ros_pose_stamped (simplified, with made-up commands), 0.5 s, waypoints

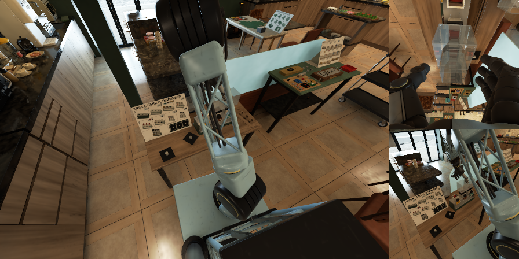R 690 -215 355, 6 -42 -91, 99 12 1, 115, tips 0 -70 176, 30 68 178, 0 68 178, -30 68 178. Base. Camera 10 181 937, 57 -18 -80, -30 -96 0
pose: {position: {x: 0.6897, y: -0.2151, z: 0.3547}, orientation: {x: 0.649, y: 0.729, z: -0.140, w: 0.166}}
gripper: {position: 0.1147}
thumb: {thumb_x: 0.0000, thumb_y: -0.0701, thumb_z: 0.1758}
index: {index_x: 0.0303, index_y: 0.0679, index_z: 0.1784}
middle: {middle_x: 0.0000, middle_y: 0.0679, middle_z: 0.1779}
ring: {ring_x: -0.0303, ring_y: 0.0680, ring_z: 0.1781}
base: {forward: 0.0000, left: 0.0000, turn_left: 0.000}

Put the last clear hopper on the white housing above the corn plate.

pose: {position: {x: 0.7047, y: -0.2057, z: 0.3625}, orientation: {x: 0.653, y: 0.732, z: -0.127, w: 0.150}}
gripper: {position: 0.1192}
thumb: {thumb_x: 0.0000, thumb_y: -0.0731, thumb_z: 0.1758}
index: {index_x: 0.0303, index_y: 0.0710, index_z: 0.1784}
middle: {middle_x: 0.0000, middle_y: 0.0709, middle_z: 0.1778}
ring: {ring_x: -0.0303, ring_y: 0.0710, ring_z: 0.1781}
